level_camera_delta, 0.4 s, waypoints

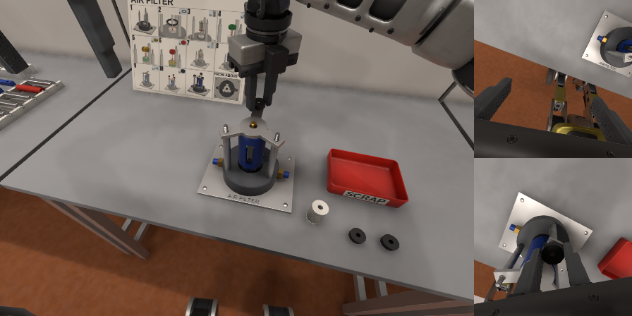R 45 238 350, 0 100 1, 89 0 45, 29. L -204 106 233, 0 100 0, 100 0 -9, 110. Base. Head 5 50. Camera 420, 0 77 64, 100 0 0

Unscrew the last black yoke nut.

R500500500500500500516 L500500500 B500500500 E500499
